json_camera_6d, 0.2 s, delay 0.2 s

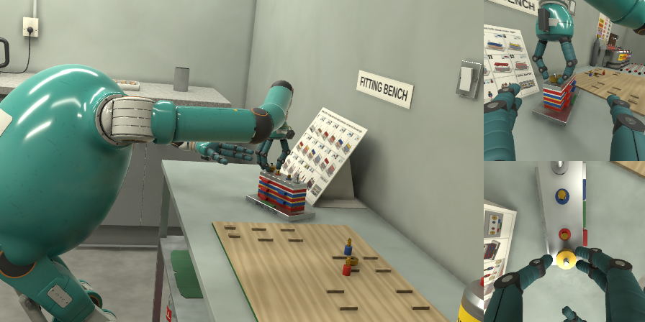R 96 14 1899, -11 96 24, -80 6 -59, 34, tips 0 -26 145, 12 25 147, -12 25 146. L -16 -9 1931, 83 30 -47, -53 15 -83, 126, tips 0 75 145, 12 -74 147, -12 -74 147. Base. Camera 583, 11 -97 -24
{"right": {"position": [0.096, 0.014, 1.899], "rotation": [0.584, 0.259, -0.770, -0.805, 0.057, -0.591], "gripper": 0.034, "thumb": [0.000, -0.026, 0.145], "index": [0.012, 0.025, 0.147], "middle": [-0.012, 0.025, 0.146]}, "left": {"position": [-0.016, -0.009, 1.931], "rotation": [0.181, -0.941, -0.284, -0.532, 0.150, -0.833], "gripper": 0.126, "thumb": [0.000, 0.075, 0.145], "index": [0.012, -0.074, 0.147], "middle": [-0.012, -0.074, 0.147]}, "base": [0.000, 0.000, 0.000]}

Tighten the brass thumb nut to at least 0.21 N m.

{"right": {"position": [0.096, 0.014, 1.899], "rotation": [0.582, 0.259, -0.771, -0.806, 0.057, -0.589], "gripper": 0.020, "thumb": [0.000, -0.017, 0.145], "index": [0.012, 0.020, 0.147], "middle": [-0.012, 0.018, 0.147]}, "left": {"position": [-0.016, -0.009, 1.931], "rotation": [0.181, -0.941, -0.285, -0.532, 0.150, -0.833], "gripper": 0.126, "thumb": [0.000, 0.075, 0.145], "index": [0.012, -0.074, 0.147], "middle": [-0.012, -0.074, 0.147]}, "base": [0.000, 0.000, 0.000]}
